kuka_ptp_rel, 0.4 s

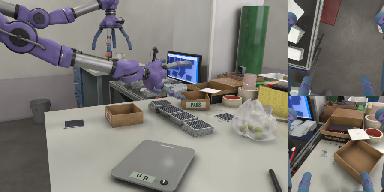R joints 53 -3 21 97 -22 42, 971 -126 137, 90 37 -24, 11 -72 -69, 195, tips 0 -110 179, 110 0 178, 0 109 179, -110 0 179. L joints 66 4 44 58 -143 123, 778 305 260, 0 0 -100, -35 -94 0, 195, tips 0 110 179, 110 0 179, 0 -110 179, -110 0 179. Camera 464 -1159 361, 32 91 -26, 94 -33 0

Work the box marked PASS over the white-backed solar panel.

R: PTP_REL {A1 -1.47, A2 0.09, A3 2.67, A4 -3.43, A5 -0.14, A6 3.68}
R: SET_middle({middle_x -1.0, middle_y 0.9, middle_z -0.6})
L: PTP_REL {A1 -0.02, A2 0.00, A3 0.05, A4 0.04, A5 -0.05, A6 0.05}
